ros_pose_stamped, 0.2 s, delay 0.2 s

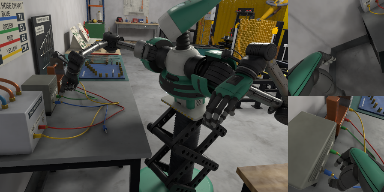R 577 -330 95, 49 11 -87, -36 -88 -31, 21, tips 15 20 125, 15 68 126, 6 43 74, -10 40 66, -22 39 59. L 261 402 232, 0 0 -100, -100 0 0, 96, tips 15 12 123, 21 -106 124, 4 -106 125, -13 -107 122, -28 -104 102. Base. Camera 775 761 520, -51 -78 -38, -85 53 5
right_pose: {position: {x: 0.5769, y: -0.3304, z: 0.0953}, orientation: {x: -0.941, y: 0.218, z: -0.232, w: 0.110}}
right_gripper: {position: 0.0210}
right_thumb: {thumb_x: 0.0146, thumb_y: 0.0196, thumb_z: 0.1246}
right_index: {index_x: 0.0148, index_y: 0.0682, index_z: 0.1258}
right_middle: {middle_x: 0.0062, middle_y: 0.0430, middle_z: 0.0744}
right_ring: {ring_x: -0.0100, ring_y: 0.0400, ring_z: 0.0658}
right_little: {little_x: -0.0216, little_y: 0.0395, little_z: 0.0593}
left_pose: {position: {x: 0.2610, y: 0.4017, z: 0.2325}, orientation: {x: 0.707, y: -0.707, z: 0.000, w: 0.000}}
left_gripper: {position: 0.0960}
left_thumb: {thumb_x: 0.0150, thumb_y: 0.0120, thumb_z: 0.1231}
left_index: {index_x: 0.0211, index_y: -0.1057, index_z: 0.1242}
left_middle: {middle_x: 0.0040, middle_y: -0.1062, middle_z: 0.1253}
left_ring: {ring_x: -0.0126, ring_y: -0.1069, ring_z: 0.1215}
left_little: {little_x: -0.0281, little_y: -0.1044, little_z: 0.1022}
base: {forward: 0.0000, left: 0.0000, turn_left: 0.000}

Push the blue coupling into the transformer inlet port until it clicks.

right_gripper: {position: 0.0024}
right_thumb: {thumb_x: 0.0153, thumb_y: 0.0319, thumb_z: 0.1231}
right_index: {index_x: 0.0164, index_y: 0.0574, index_z: 0.1233}
right_middle: {middle_x: 0.0061, middle_y: 0.0431, middle_z: 0.0734}
right_ring: {ring_x: -0.0100, ring_y: 0.0399, ring_z: 0.0648}
right_little: {little_x: -0.0215, little_y: 0.0393, little_z: 0.0589}
left_pose: {position: {x: 0.2608, y: 0.4018, z: 0.2325}, orientation: {x: 0.707, y: -0.707, z: 0.000, w: 0.000}}
base: {forward: 0.0001, left: 0.0000, turn_left: 0.000}
